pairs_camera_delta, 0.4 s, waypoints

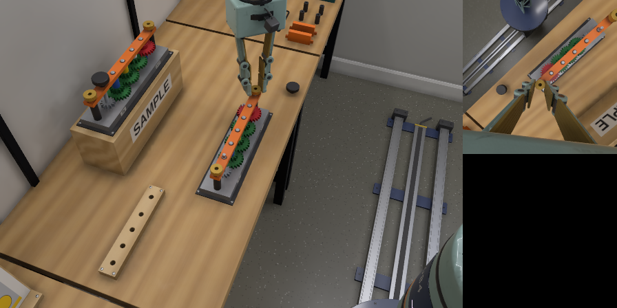R 61 -182 1125, 3 70 71, -95 25 -20, 27. Camera 878, 0 -62 -78

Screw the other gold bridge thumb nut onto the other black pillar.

position x=+0 y=+1 z=+1 rotation rx=-0.1 ry=+0.0 rz=+0.0 grip=+13
